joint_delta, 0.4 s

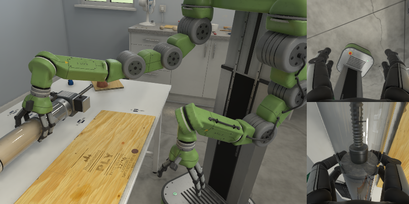R joints 3 52 20 31 148 102 11, 771 -237 91, 30 -2 -95, -66 72 -22, 52, tips 19 -33 145, 18 35 147, -18 41 147, -18 -33 146. L joints -13 -32 52 95 115 153 -117, 374 133 -19, 0 1 -100, 42 -91 0, 126, tips 18 74 147, 18 -74 147, -18 -74 147, -18 74 147. Torso joints 580. Camera 780 540 567, -50 -74 -45, -84 54 5

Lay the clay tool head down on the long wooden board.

R500498522504486531486485t500529490i500450477m500448479r500545479 L500497495509504495504500 T501
